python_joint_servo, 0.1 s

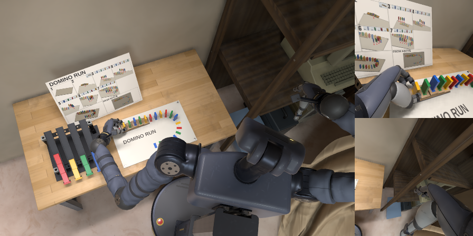R joints 4 136 43 133 119 -66 66, 350 -176 586, 0 0 -100, 100 0 0, 96, tips 15 -12 123, 21 106 124, 4 106 125, -13 107 122, -28 104 102. L joints -29 23 38 80 95 -47 -24, 320 500 38, 39 -58 -72, -83 -56 0, 10, tips 16 -29 124, 16 -63 125, 7 -44 63, -10 -42 56, -22 -42 51. Torso joints 815. Base. Camera -185 245 1470, 39 -1 -92, 19 -98 9
right.servo_j([0.073, 2.375, 0.744, 2.319, 2.077, -1.143, 1.147])
right.gripper.move(0.096)
right.move_thumb(0.015, -0.012, 0.123)
right.move_index(0.021, 0.106, 0.124)
right.move_middle(0.004, 0.106, 0.125)
right.move_ring(-0.013, 0.107, 0.122)
right.move_little(-0.028, 0.104, 0.102)
left.servo_j([-0.499, 0.398, 0.660, 1.396, 1.654, -0.821, -0.414])
left.gripper.move(0.010)
left.move_thumb(0.016, -0.029, 0.124)
left.move_index(0.016, -0.063, 0.125)
left.move_middle(0.007, -0.044, 0.063)
left.move_ring(-0.010, -0.042, 0.056)
left.move_little(-0.022, -0.042, 0.051)
torso.move(0.815)
base.move(0.000, 0.000, 0.000)

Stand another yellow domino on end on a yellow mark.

right.servo_j([0.072, 2.377, 0.745, 2.318, 2.078, -1.143, 1.147])
left.servo_j([-0.498, 0.398, 0.658, 1.393, 1.652, -0.821, -0.414])
left.gripper.move(0.012)
left.move_thumb(0.016, -0.027, 0.124)
left.move_index(0.016, -0.065, 0.125)
left.move_little(-0.021, -0.041, 0.051)
